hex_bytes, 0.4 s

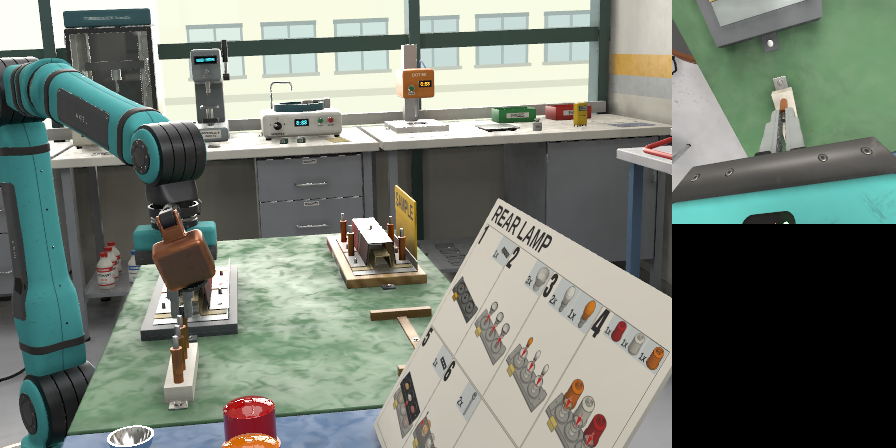R -235 361 1133, 0 100 1, 99 0 11, 7. Camera 442, -1 21 98, 100 4 0

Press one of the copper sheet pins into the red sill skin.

8018067A2800800800FFF
